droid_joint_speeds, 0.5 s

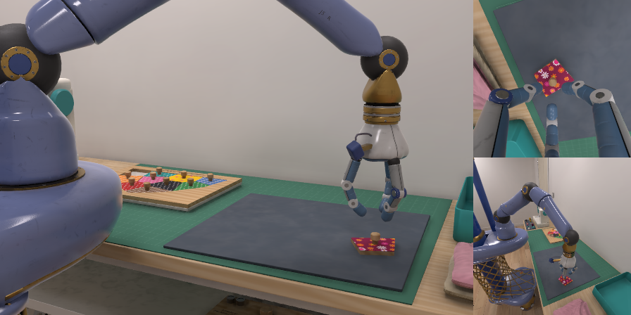R joints 41 53 -20 79 20 51 -113, 392 -449 78, 0 -1 -100, 68 73 -1, 34, tips 0 -25 147, 22 12 146, -22 12 146. Torso joints 530. Base. Camera -479 -627 346, 87 45 -20, 46 -89 -1

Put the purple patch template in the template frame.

[0.02, 0.09, 0.03, 0.00, 0.01, -0.09, -0.01, 0.76, 0.000, 0.000, 0.000, 0.000, 0.000, 0.000, 0.000, 0.000, 0.000, 0.000, 0.000, 0.000, 0.000]
